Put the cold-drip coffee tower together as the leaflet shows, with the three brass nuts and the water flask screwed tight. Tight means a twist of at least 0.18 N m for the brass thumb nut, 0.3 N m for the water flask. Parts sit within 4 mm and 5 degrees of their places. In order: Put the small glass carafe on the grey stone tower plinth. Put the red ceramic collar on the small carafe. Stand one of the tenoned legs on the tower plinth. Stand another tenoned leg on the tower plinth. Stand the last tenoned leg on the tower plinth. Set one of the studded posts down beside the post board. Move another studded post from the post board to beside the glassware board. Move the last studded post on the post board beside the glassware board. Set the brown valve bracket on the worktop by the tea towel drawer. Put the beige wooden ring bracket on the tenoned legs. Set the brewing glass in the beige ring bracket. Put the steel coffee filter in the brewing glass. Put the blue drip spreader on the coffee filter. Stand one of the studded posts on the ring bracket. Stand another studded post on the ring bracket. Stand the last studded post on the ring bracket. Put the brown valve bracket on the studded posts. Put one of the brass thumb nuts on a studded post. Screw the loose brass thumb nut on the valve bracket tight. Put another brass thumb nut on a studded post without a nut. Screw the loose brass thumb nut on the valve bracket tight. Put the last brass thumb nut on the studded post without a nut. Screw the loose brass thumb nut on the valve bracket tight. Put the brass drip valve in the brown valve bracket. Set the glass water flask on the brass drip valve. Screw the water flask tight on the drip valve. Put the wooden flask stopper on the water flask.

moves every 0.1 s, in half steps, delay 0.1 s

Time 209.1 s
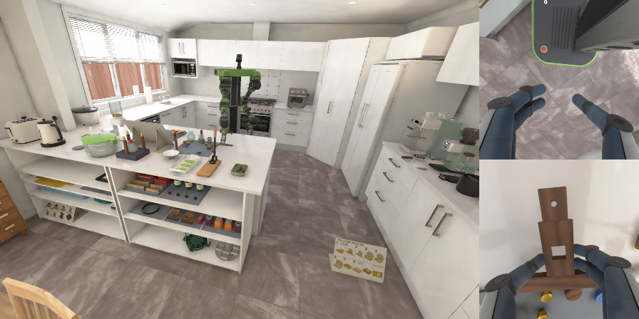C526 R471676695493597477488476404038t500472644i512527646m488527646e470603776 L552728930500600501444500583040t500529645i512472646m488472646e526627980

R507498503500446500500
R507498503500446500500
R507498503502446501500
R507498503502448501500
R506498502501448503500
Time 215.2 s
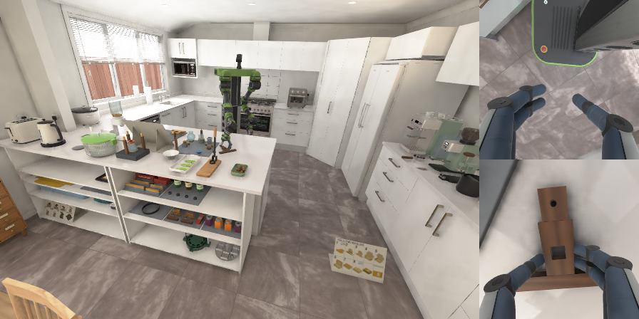C526 R476689694501600499587499549041t500470644i512529646m488529646e478619788 L552728931500600500444500583040t500529645i512472646m488472646e526627980

Rt500493501i500507501m500507501
Rt500492501i500508501m500508501
Rt500491501i500508501m500508501
Rt500492501i500507501m500507500
R499500504t500491501i500509501m500509500
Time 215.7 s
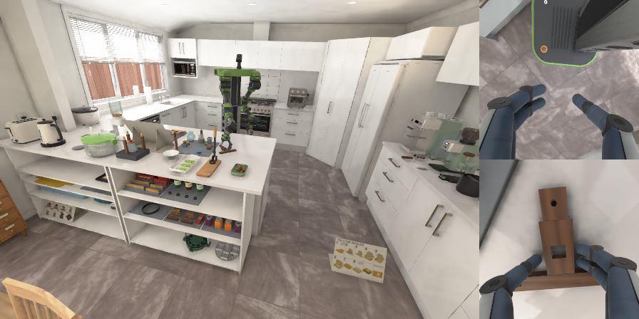C526 R476689694501600499587499549053t500464645i512534646m488535646e478619788 L552728930500600500444500583040t500529645i512472646m488472646e526627980

R498472506500502500500t500483500i500518500m500517500
R492440510500504500500t500473499i500528499m500518500
R472410523500508500500t500474498i500529498m500520500
R446398543501512498500t500484499i500517499m500516500
R422402562501516498500t500495500i500505500
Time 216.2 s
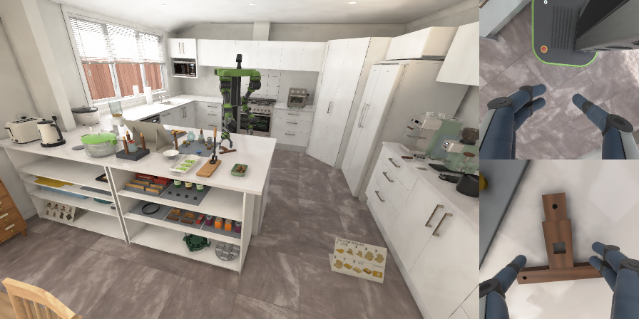C526 R475683695501600499588500548106t500436645i512562646m488557647e477622790 L552728930500600501444500583040t500529645i512472646m488472646e526627980

R406412575501518498500
R394422583502518501500
R390430588502518501500t500501501
R387438589502518501500
R387444591502518501500
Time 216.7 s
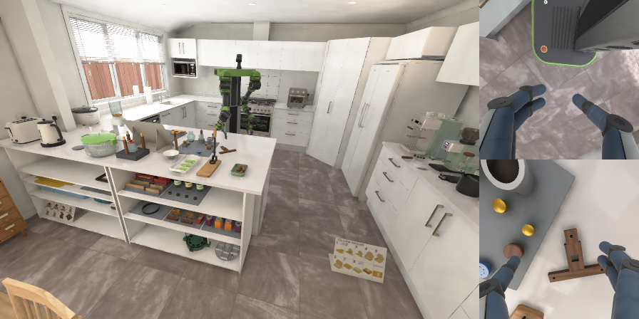C526 R458666708502600499593499537119t500431645i512568646m488567647e469632799 L552728930500600501444500583040t500529645i512472646m488472646e526627980

R382450591502518501500
R380454590502520501500
R380460590502520501500
R382464591502520501500
R382468593502518501500
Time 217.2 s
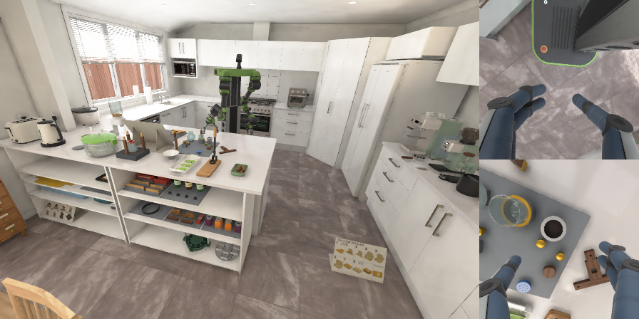C526 R436656725502600498597499526118t500432646i512568646m488567647e460638808 L552728930500600501444500583040t500529645i512472646m488472646e526627980

R380470590502518501500
R379474590502518501500
R379476588502520501500
R381482589502520501500
R382486591502520501500
